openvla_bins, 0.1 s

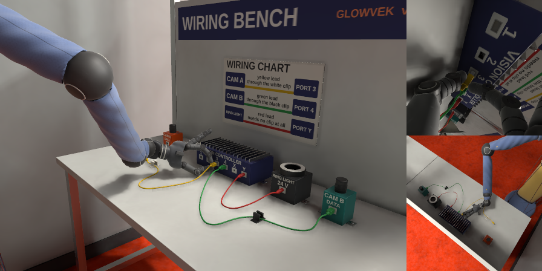R 25 105 1322, 94 21 28, 16 -97 21, 66, tips 0 -26 181, 15 127 155, -15 0 168. Base. Camera 518, 1 -96 -28

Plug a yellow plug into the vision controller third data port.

128 128 128 128 128 128 86 128 128 128 128 128 128 128 128 128 128 128 128
